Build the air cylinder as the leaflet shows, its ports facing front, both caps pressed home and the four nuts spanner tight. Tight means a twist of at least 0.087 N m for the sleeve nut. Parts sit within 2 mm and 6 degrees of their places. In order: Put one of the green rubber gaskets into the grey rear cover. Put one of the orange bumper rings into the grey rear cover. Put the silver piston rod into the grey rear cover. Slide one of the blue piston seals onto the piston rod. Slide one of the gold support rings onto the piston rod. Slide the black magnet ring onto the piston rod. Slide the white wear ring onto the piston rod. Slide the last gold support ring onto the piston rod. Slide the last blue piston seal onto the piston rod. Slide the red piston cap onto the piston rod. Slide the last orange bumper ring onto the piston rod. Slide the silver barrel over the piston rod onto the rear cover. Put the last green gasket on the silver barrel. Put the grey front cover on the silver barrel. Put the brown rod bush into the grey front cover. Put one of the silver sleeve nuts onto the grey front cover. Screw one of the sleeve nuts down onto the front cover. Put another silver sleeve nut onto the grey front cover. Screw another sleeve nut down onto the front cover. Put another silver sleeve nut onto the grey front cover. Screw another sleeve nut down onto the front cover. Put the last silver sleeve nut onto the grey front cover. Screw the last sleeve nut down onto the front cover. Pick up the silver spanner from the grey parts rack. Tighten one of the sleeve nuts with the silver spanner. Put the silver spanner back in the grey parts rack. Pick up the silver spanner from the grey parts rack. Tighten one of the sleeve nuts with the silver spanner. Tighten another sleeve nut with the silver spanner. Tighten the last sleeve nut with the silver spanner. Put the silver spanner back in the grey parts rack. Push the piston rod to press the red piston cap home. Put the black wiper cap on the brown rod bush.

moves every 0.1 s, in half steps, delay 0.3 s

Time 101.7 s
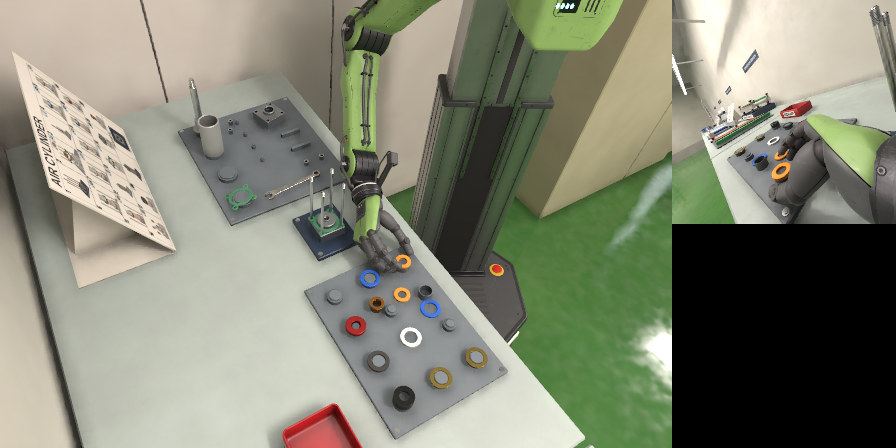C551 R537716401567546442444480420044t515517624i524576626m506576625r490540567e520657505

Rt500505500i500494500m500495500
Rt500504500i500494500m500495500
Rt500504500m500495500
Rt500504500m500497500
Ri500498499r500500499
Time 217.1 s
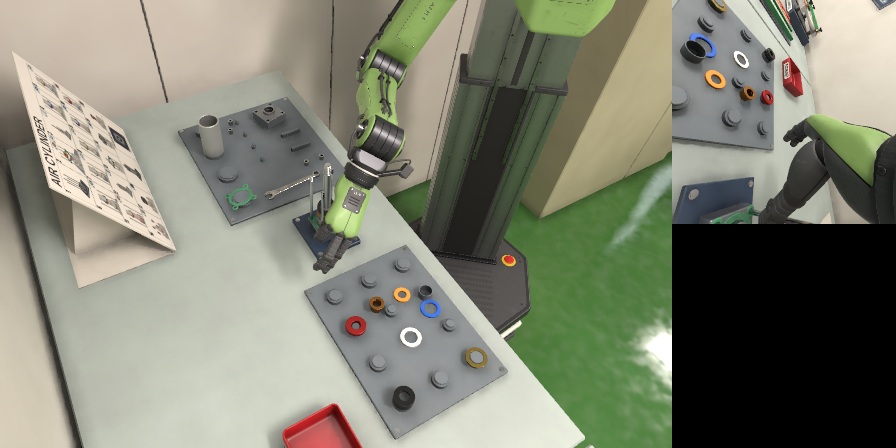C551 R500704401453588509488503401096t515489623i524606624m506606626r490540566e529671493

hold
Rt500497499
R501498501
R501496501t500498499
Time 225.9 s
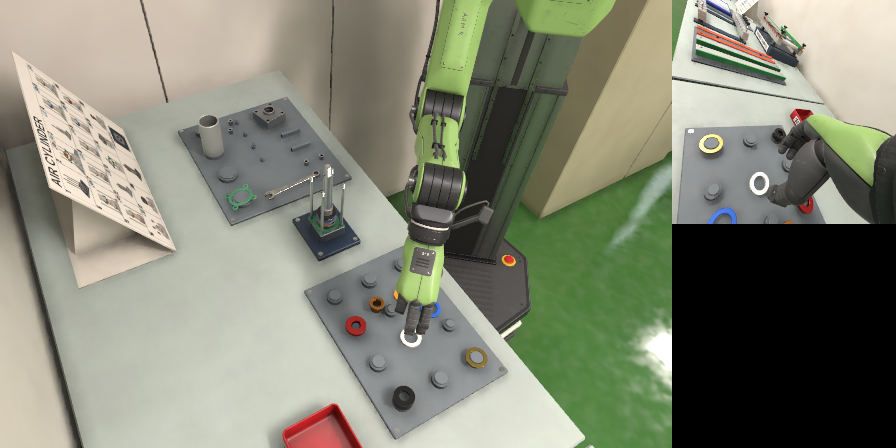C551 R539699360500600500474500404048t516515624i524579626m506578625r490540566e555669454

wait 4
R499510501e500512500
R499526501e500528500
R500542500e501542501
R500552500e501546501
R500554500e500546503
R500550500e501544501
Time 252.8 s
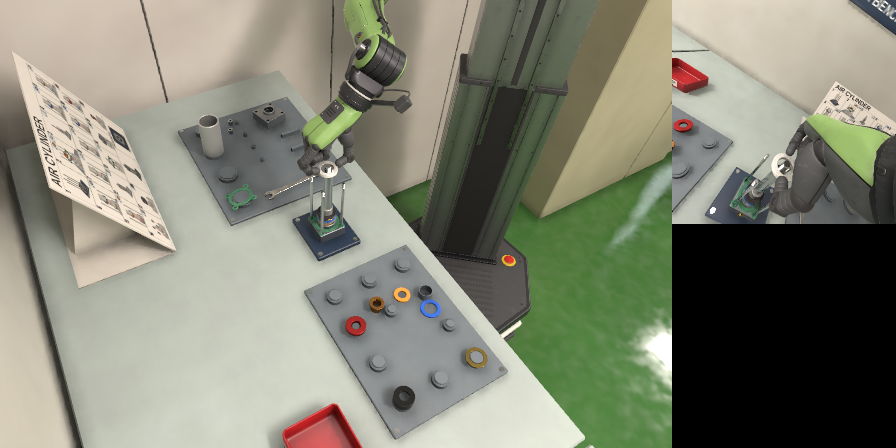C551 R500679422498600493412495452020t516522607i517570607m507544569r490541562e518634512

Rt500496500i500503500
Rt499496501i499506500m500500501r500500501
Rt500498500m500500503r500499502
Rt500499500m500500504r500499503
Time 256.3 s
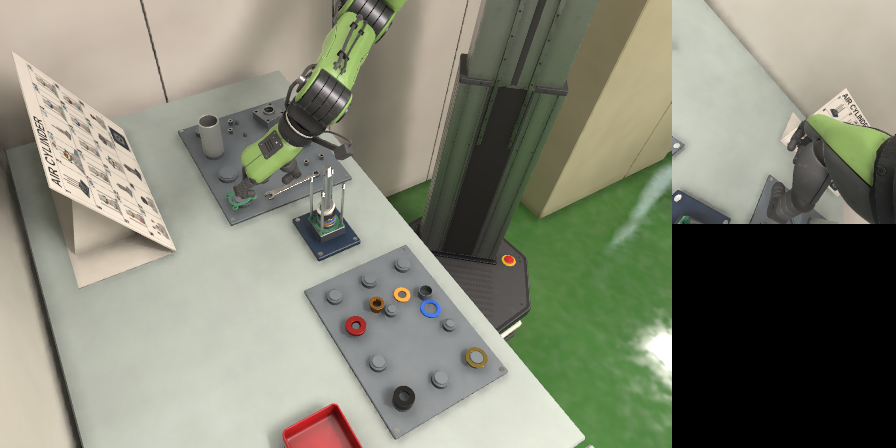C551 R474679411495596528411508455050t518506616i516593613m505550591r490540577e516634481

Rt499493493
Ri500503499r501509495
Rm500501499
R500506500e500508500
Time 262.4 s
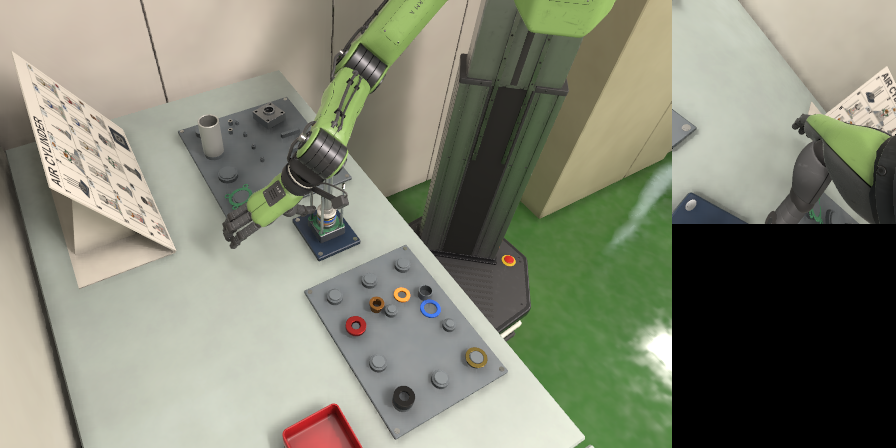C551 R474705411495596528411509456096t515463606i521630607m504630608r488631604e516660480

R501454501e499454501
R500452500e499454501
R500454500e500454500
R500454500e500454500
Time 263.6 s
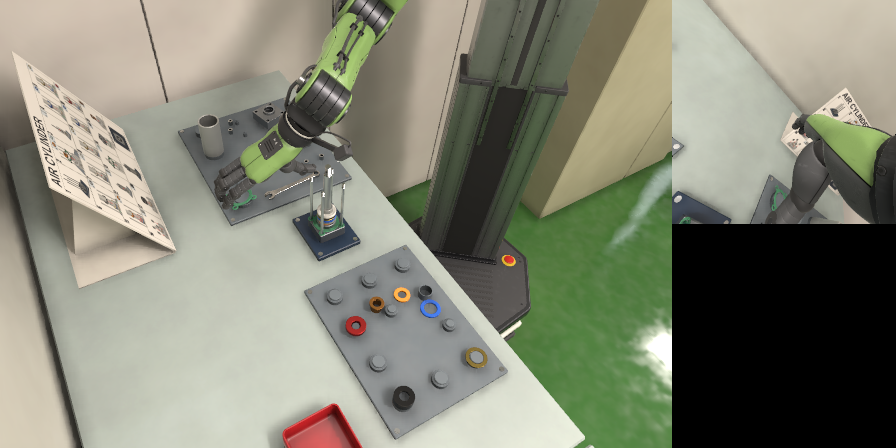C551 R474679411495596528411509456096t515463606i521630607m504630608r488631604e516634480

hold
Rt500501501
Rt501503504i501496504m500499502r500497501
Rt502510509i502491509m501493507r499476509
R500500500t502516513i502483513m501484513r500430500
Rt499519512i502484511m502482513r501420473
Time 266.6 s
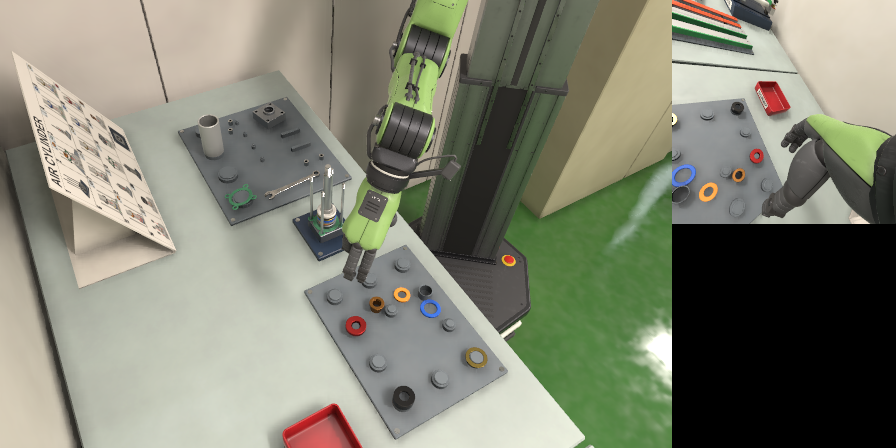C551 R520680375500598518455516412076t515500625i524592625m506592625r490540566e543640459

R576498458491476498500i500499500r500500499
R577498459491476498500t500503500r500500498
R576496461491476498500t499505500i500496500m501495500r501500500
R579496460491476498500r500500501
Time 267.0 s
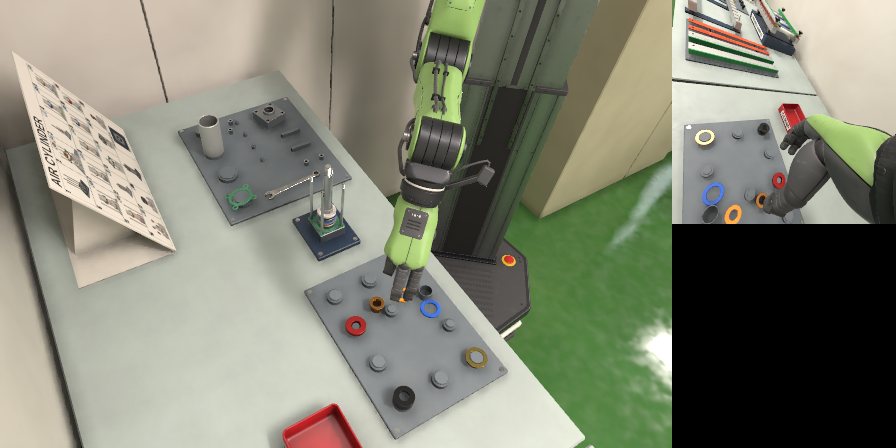C551 R537680365500599513474512404067t515505624i524587625m506587625r490540566e555640453

R577494462490478499500t500503500i500499500m500499500r500500501
R572494465490478499500t500503500i500499500m500499500r500500498
R564494471492482500500t500504500i500495500m500495500r500499500
R553494477493486499500t500504500i500495500m500495500r500500501
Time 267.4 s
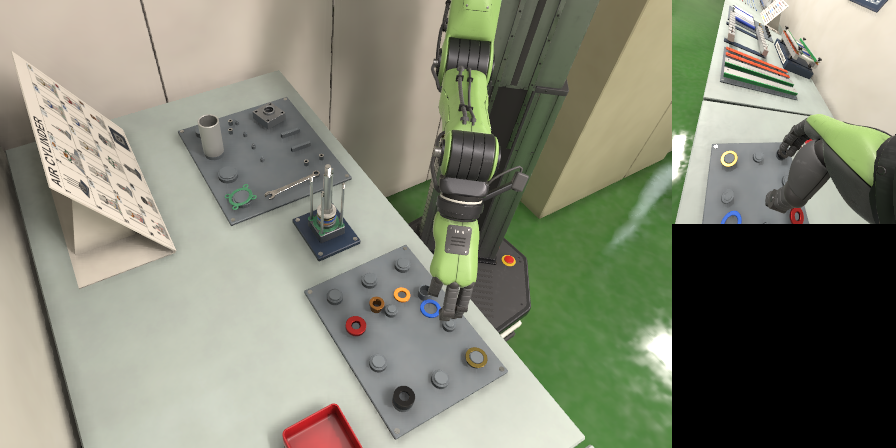C551 R553679356500600506491506401058t515510624i524583625m507583625r490540566e564638449

R537496485494490500500t500501500i500499500m500499500r500500501
R519498493t500503500i500499500m500499500r500501499
Rt500499500r500501500
Rt500502500i500498500m500498500r500500499
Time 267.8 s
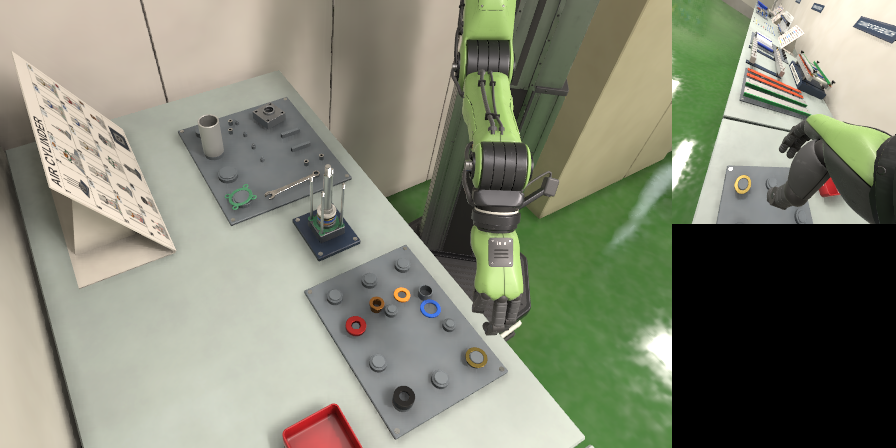C551 R565678350500600501503501400050t515514624i524579626m506579626r490540566e569637446

R501500501500500500500t500501500i500499500r500499501
R503498500t500501500m500500499
R506500500m500501500
R506500500
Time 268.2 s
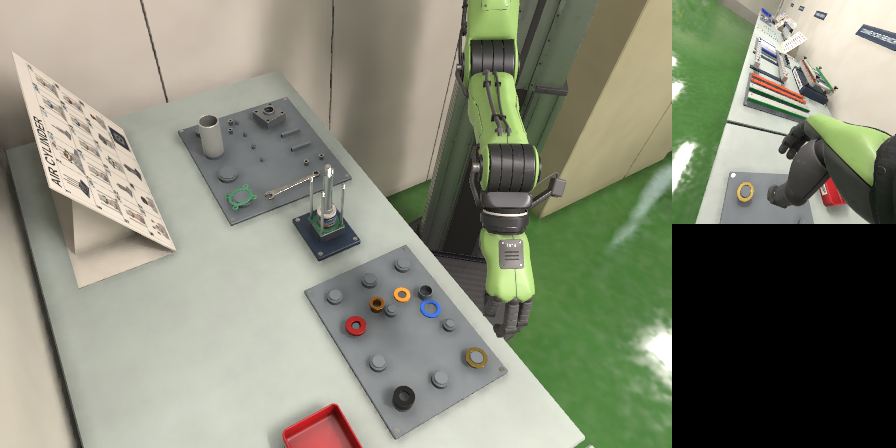C551 R566678350500600500505500400048t515515624i524578626m506578626r490540565e570637446

R504500501500500500500
hold
hold
hold
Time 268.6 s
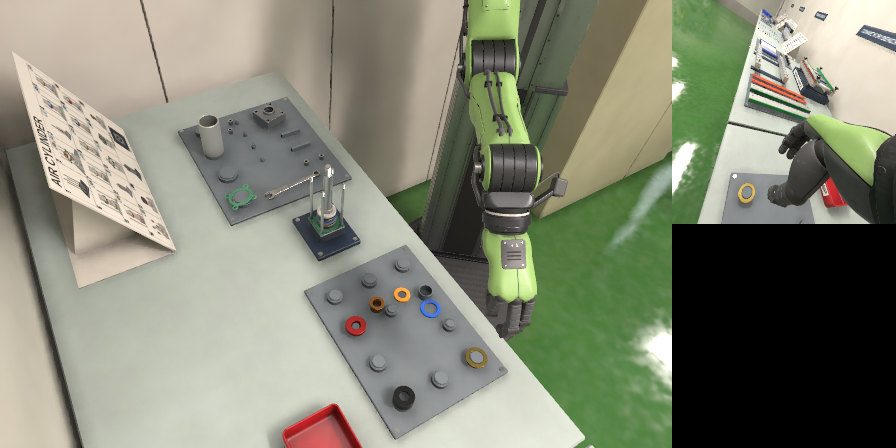C551 R567678350500600500505500400048t515515624i524578626m506579625r490540566e570637446

R500504500
R500512500e500512500
R500526500e500526500
R500538500e500538500
R499548499e500542500
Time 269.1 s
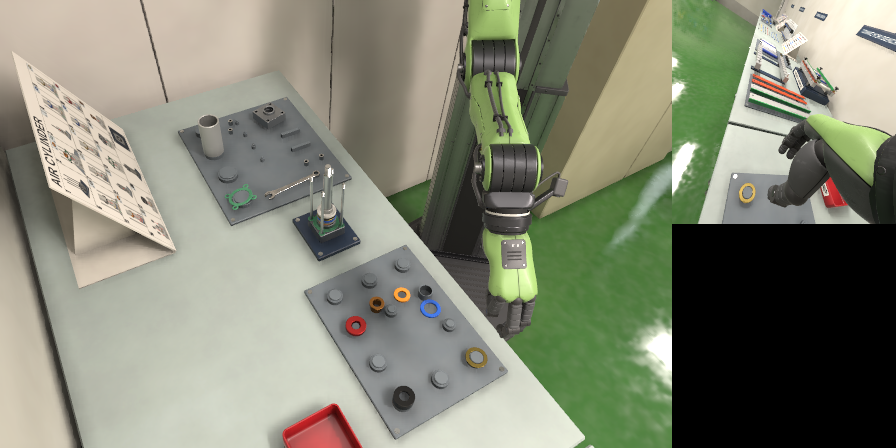C551 R567679350500600500505500400048t515515624i524578626m506579625r490540566e570637446

R500554500e500544500
R500548500e500544500
R500542500e500542500
R501540499e500542500
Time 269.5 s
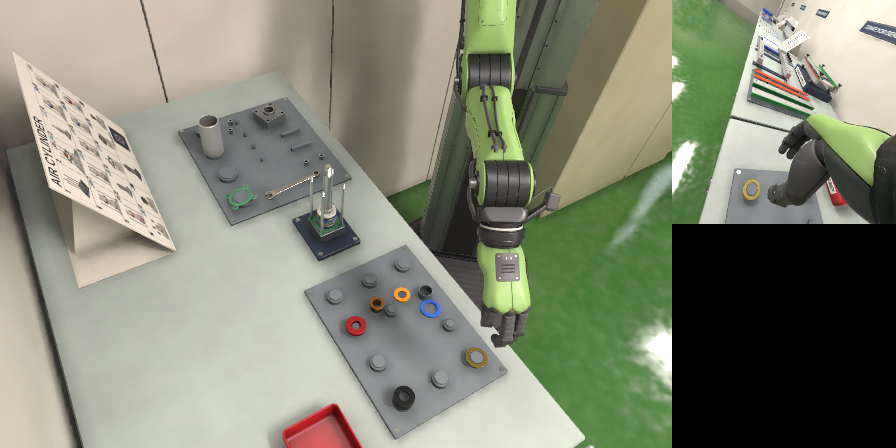C551 R567689350500600500505500400048t515515624i524578626m506579625r490540566e570646446

R500542500e500542500
R500540500e500542500
R500540500e500542500
R500540500e500542500
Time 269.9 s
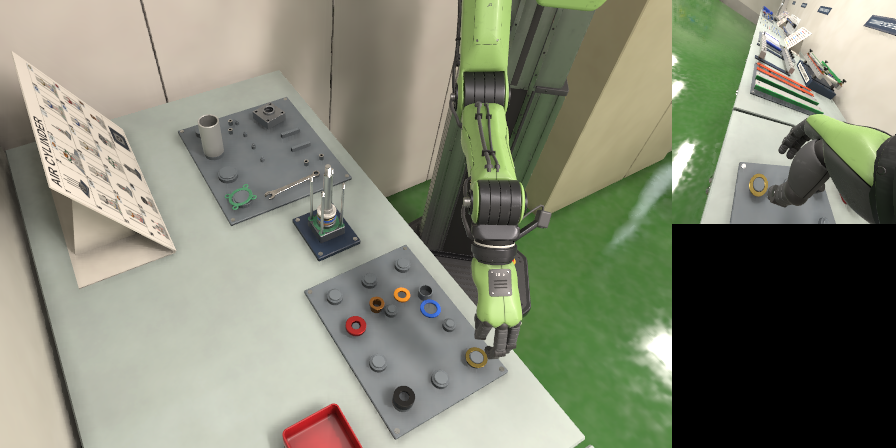C551 R567697350500600500505500400048t515515624i524578626m506579625r490540566e570653446

R500540500e500542500
R500540500e500542500
R500544500e500542500
R500542500e500542500
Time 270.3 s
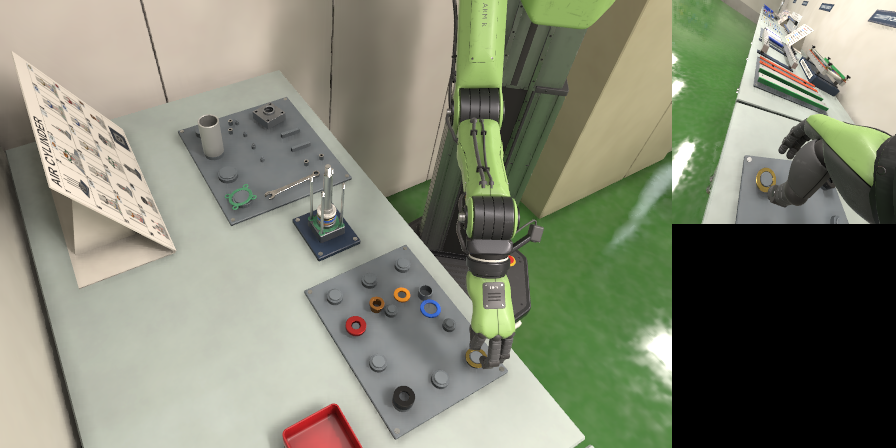C551 R567705350500600500505500400048t515515624i524578626m506579625r490540566e570661446

R500540500e500542500
R501532501e501542499
R501520501e501534499
R500508500
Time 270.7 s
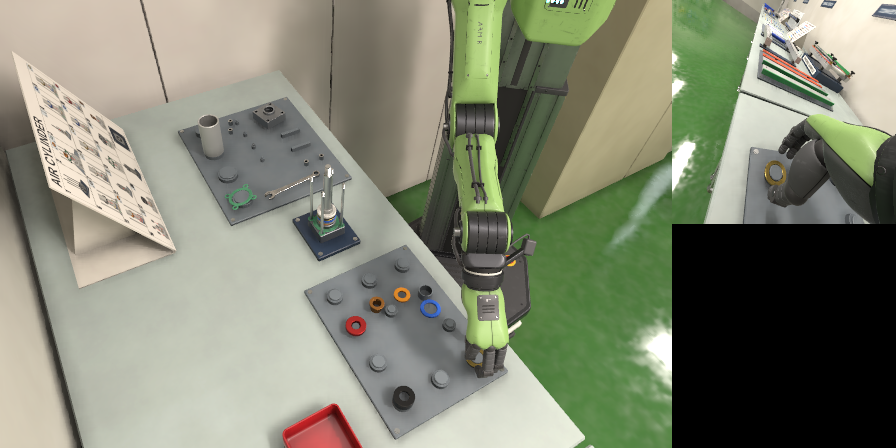C551 R567715350500600500505500400048t515515624i524578626m506579625r490540566e570672446

hold
hold
hold
Rt500501500i500499500m500499500
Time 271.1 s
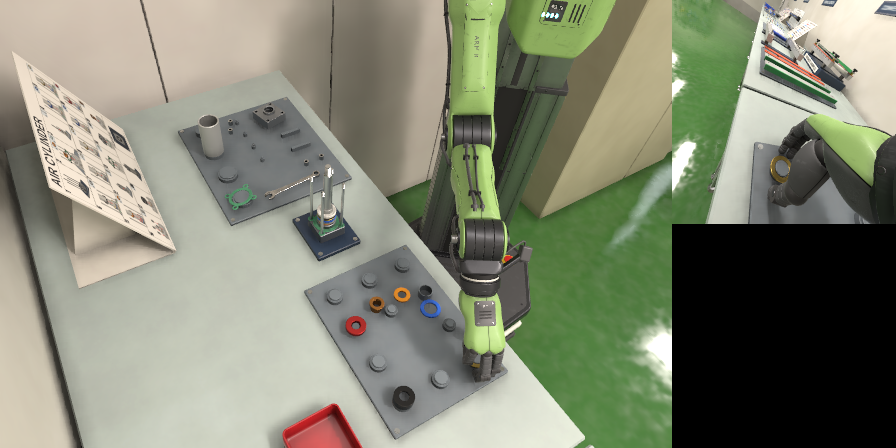C551 R567718350500600500505500400048t515515624i524578626m506579625r490540566e570677446

Rt500505500i500495500m500495500
Ri500495500m500495500
Rt500505500i500495500m500495500
Rt500504500i500494500m500495500
Rt500504500m500495500
Rt500501500i500499500m500499500
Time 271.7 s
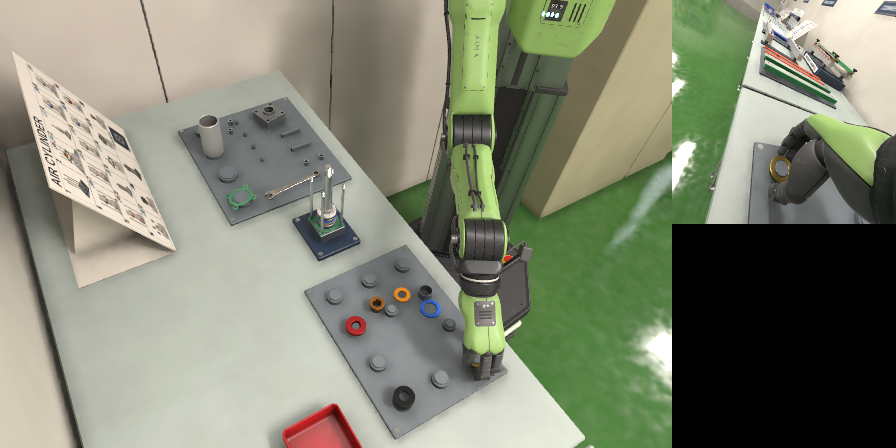C551 R567718350500600500505500400040t515519624i524574626m506574625r490540566e570677446

Rt500502499i500499499m500499499r500501498
Rr500500497
Rt500505499i500496499m500497499r500500497
Rr500500497
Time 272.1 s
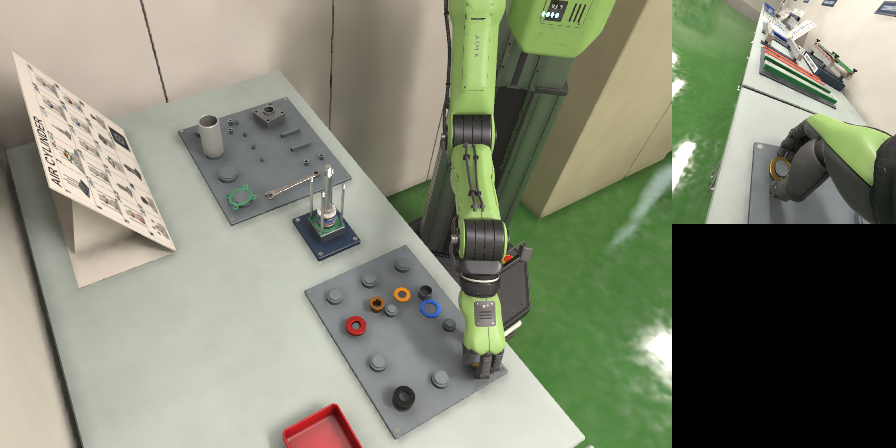C551 R567718350500600500505500400035t515521625i524571626m506572626r490540566e570677446

Rr500501498
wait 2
R501496501i499497500
R501488501e500488500
R501474501e500474500
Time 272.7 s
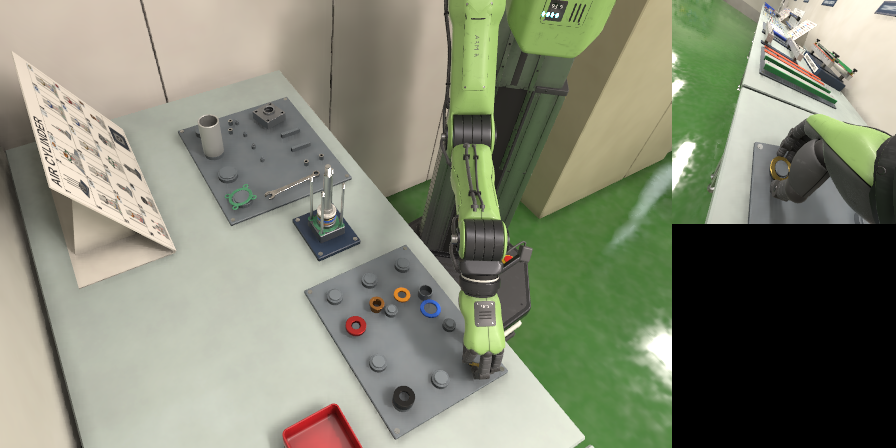C551 R567718350500600500505500400034t515522624i524570625m507571625r490541562e570677446

R500460500e500460500
R500452500e501456499
R501442499e500454497
R501448499e501456499
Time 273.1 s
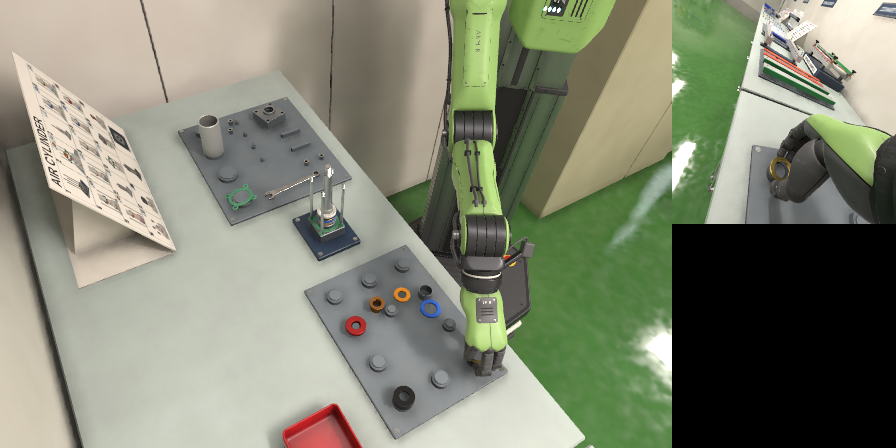C551 R567713350500600500505500400034t515522624i524570626m507571625r490541562e570672446

R500454500e500456500
R500460500e500456500
R500456500e500456500
R500456500e500456500
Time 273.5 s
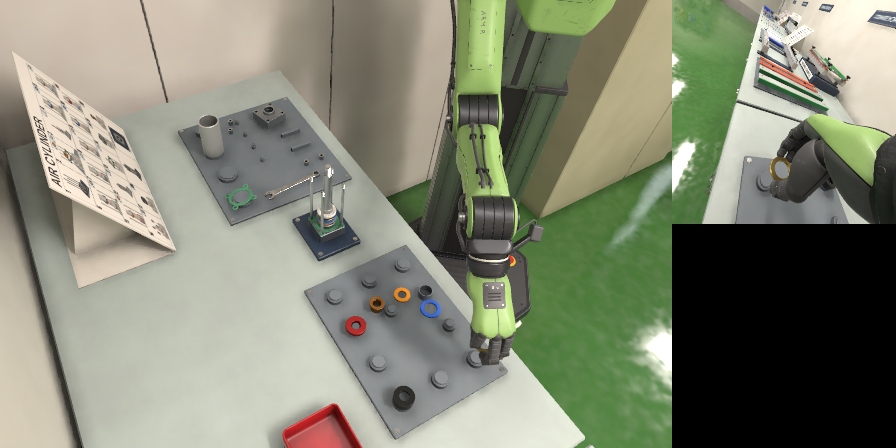C551 R567702350500600500506500400034t515522624i524570626m507571625r490541562e570662446

R501454501e500456500
R501456501e500456500
R500456500e500456500
R500458500e500456500
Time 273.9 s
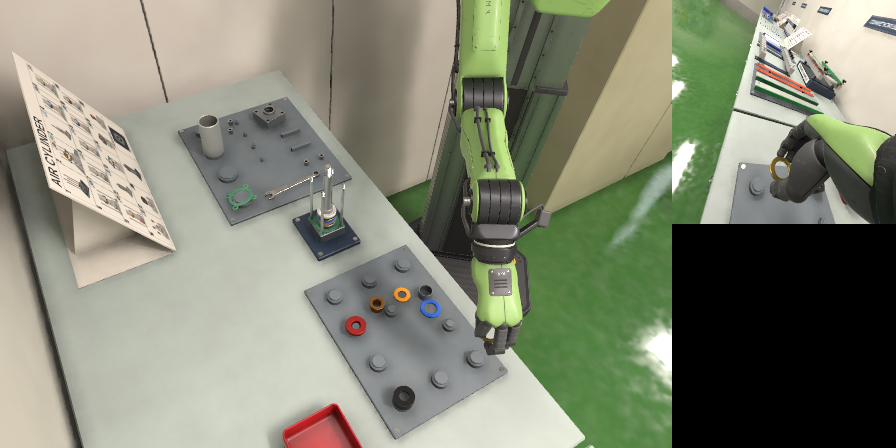C551 R567693350500600500506500400034t515522624i524570626m507571625r490541562e570653446

R500456500e500456500
R500456500t502504500e500456500
R500462500e500456500
R500474500e500462500
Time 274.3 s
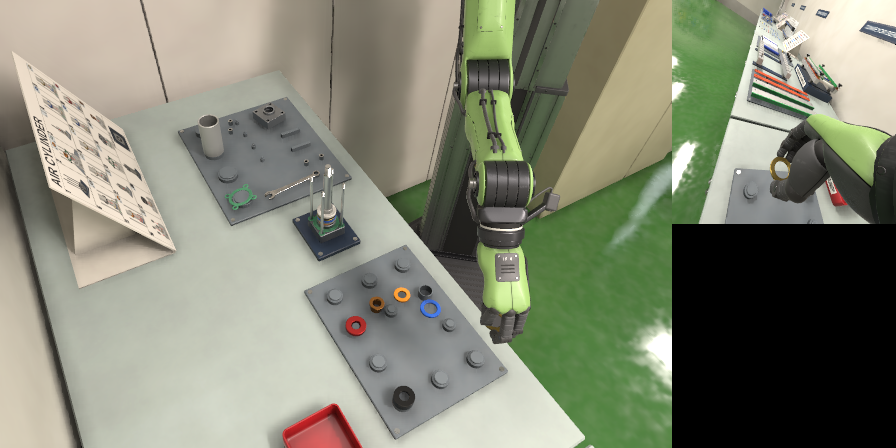C551 R567683350500600500506500400034t515522624i524570626m507571625r490541562e570644446

R500488500
hold
hold
Rt499505499
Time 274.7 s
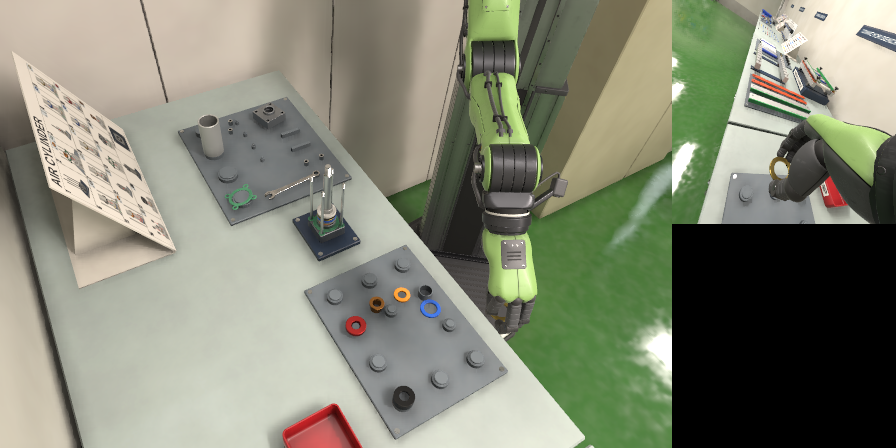C551 R567678350500600500505500400034t516522625i524570626m506571625r490541562e570637446

hold
hold
R495496509500502500500
R484494518500506500500
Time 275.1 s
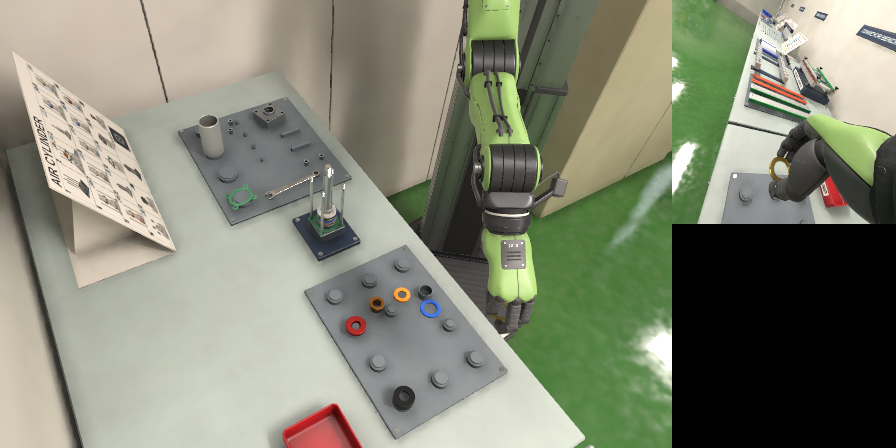C551 R567678350500600500505500400034t515522625i524570626m506571625r490541562e570637446

R468490536503510500500
R454486548503514500500
R446484557501516501500
R442484561501520501500
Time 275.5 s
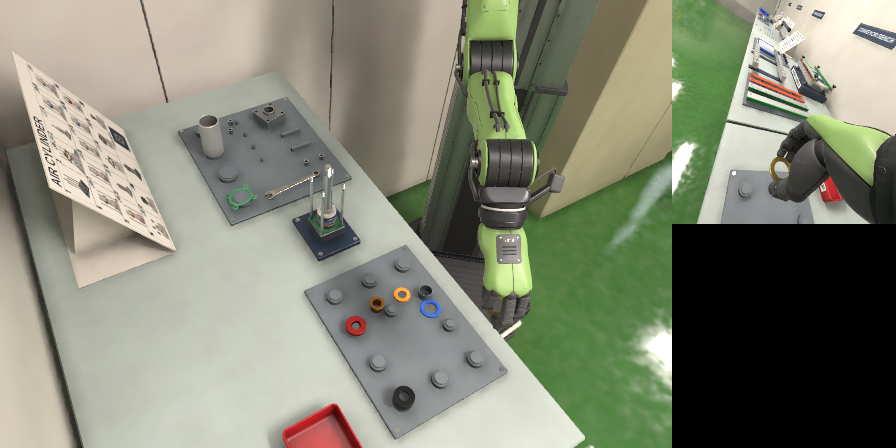C551 R564677354500600500502500400034t515522624i524570626m506571625r490541562e569639449

R440484564501522501500
R440486564500524500500
R438488566500526500500
R438490566501528501500
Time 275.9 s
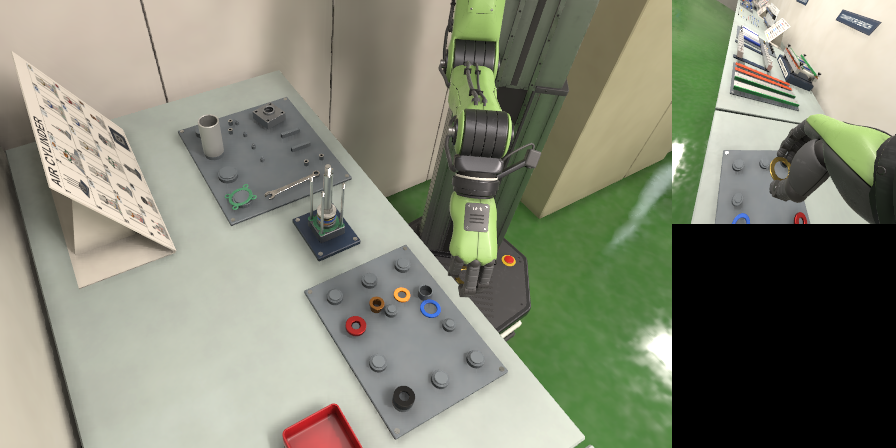C551 R552673366500600501488501401034t515522624i524570626m506571625r490541562e563644460

R437490564501528501500
R435492563501530501500
R437492564500532500500
R438492563500532500500
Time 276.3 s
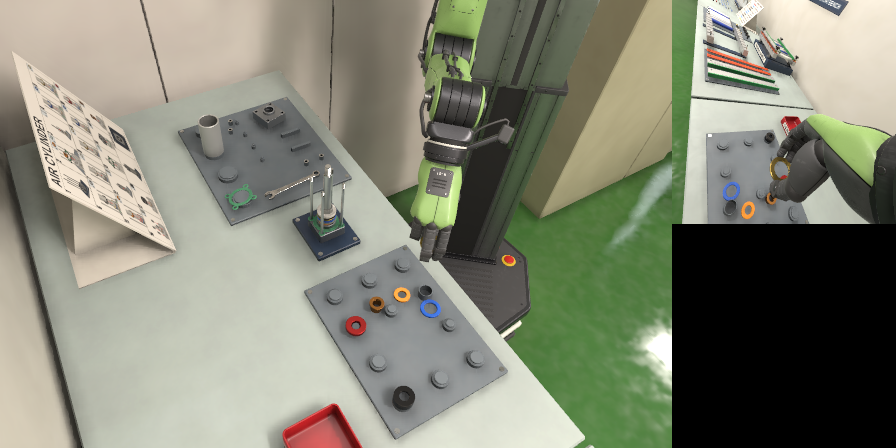C551 R540671380500600500469500405034t515522624i524570626m506571625r490541562e554647471

R441492563501532501500
R442494561501532501500
R447496560500532500500
R446496557500534500500
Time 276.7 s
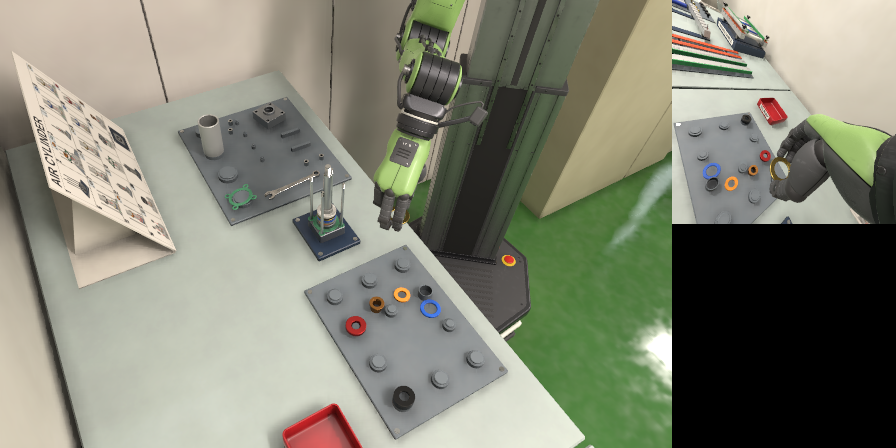C551 R527669393500600500448500415034t515522624i524570626m506571625r490541562e543647483

R448496555501534501500
R452498551501532501500
R456502546501532501500
R457504542503534500500
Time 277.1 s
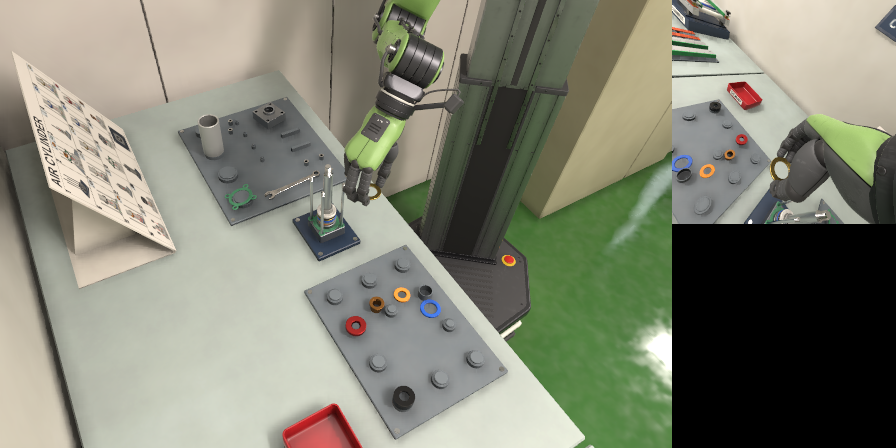C551 R516669405500600500429500430034t515522624i524570626m506571625r490541562e532644493

R460504542501534499500
R461502540500532500500
R467500537501530501500
R471498533501528501500
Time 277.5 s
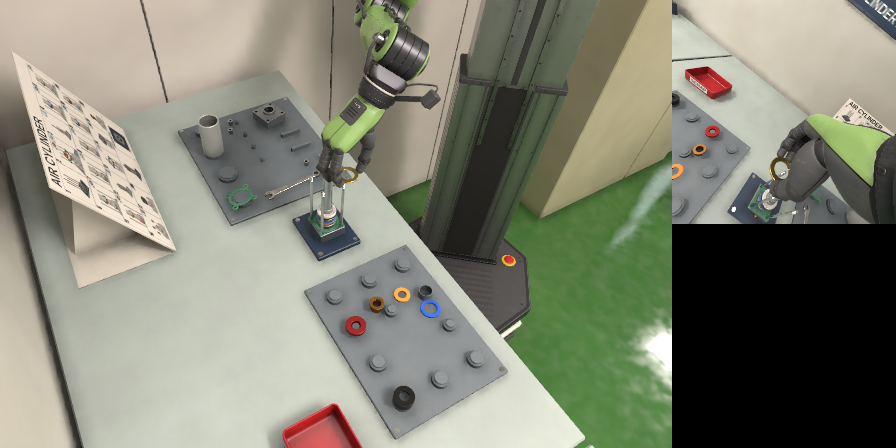C551 R507669414501600501414501449034t515522624i524570626m506571625r490541562e524640499

R477498525500524500500
R484498518499518501500
R492498509500510500500
hold
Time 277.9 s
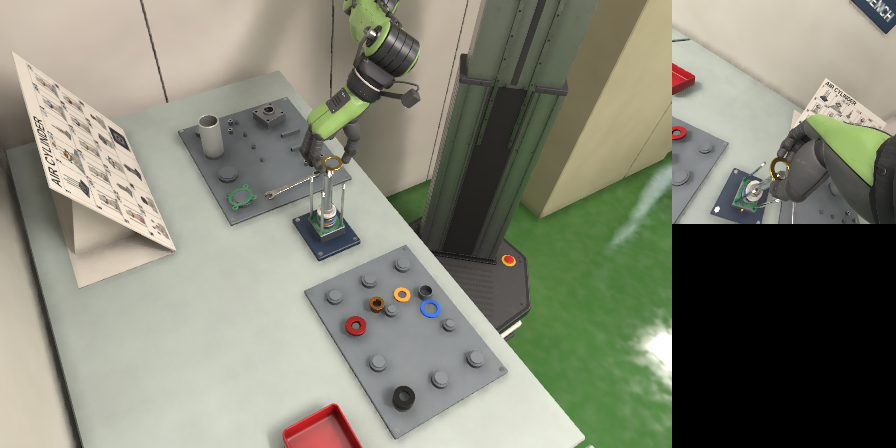C551 R501669421501600501406501467034t515522624i524570626m506571625r490541562e520637502

hold
R501506499500496500500
R501514499500492500500
R501526499500486500500
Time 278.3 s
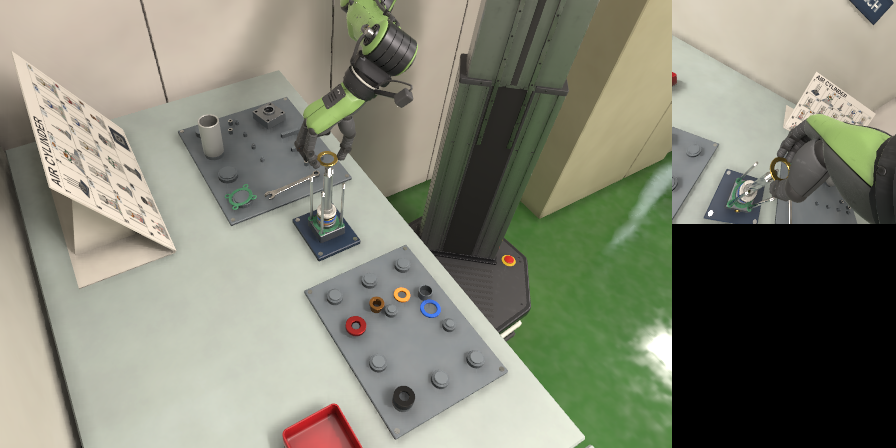C551 R500669422501600500404501472034t515522624i524570626m506571625r490541562e519636502

R503536500500484500500
R501542501500482500500
R500544500497482500500
R500544500497482500500
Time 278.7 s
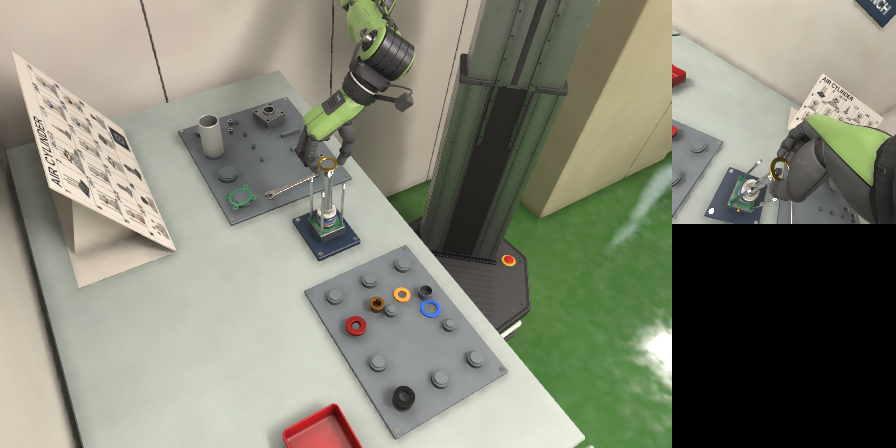C551 R500674422500600501407501463034t515522624i524570626m506571625r490541562e520637505

R501540501500484500500
R501532501500488500500
R501522499500492500500
R501512499
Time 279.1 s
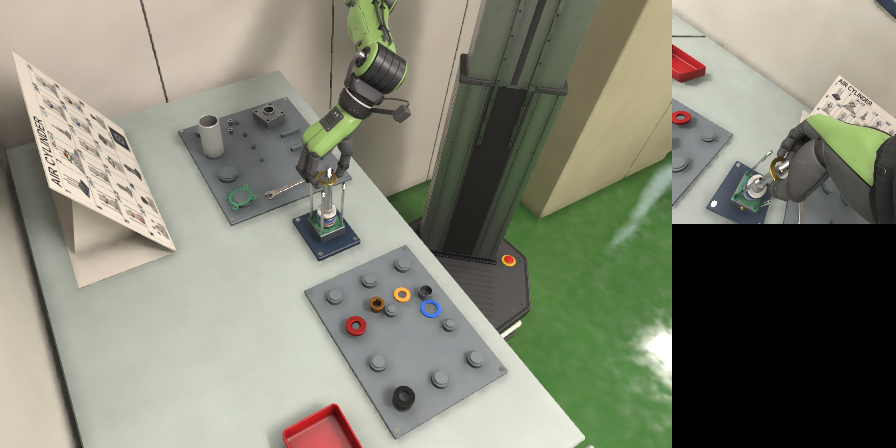C551 R500682422500600500412500453034t515522624i524570626m506571625r490541562e521637508

hold
hold
hold
R500500500499494501500
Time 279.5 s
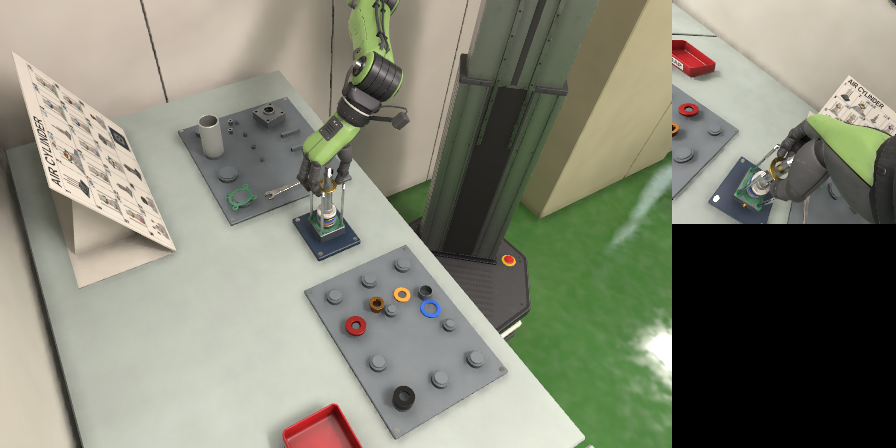C551 R500686422501600500414501449034t515522624i524570626m506571625r490541562e522637510

R500502500497490503500
R500502500499492501500
hold
hold
hold
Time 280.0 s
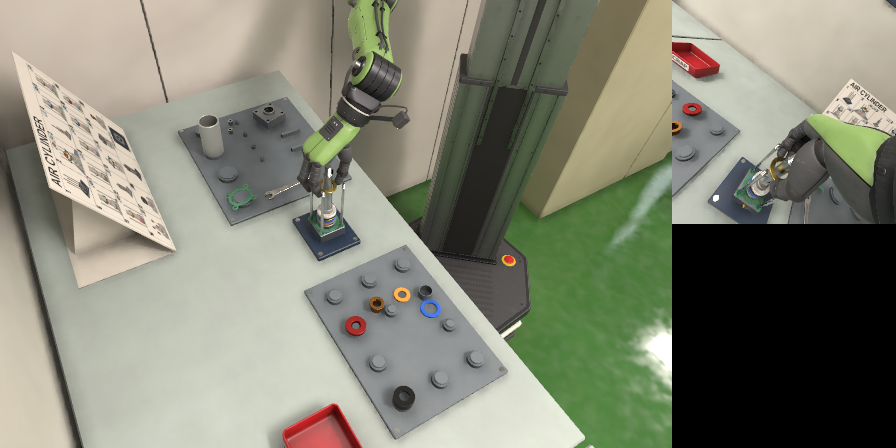C551 R500687422499600499417499445034t515522624i524570626m506571625r490541562e522637511

hold
R501498499500498500500
hold
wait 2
R500500500t500502500i500499500m500499500
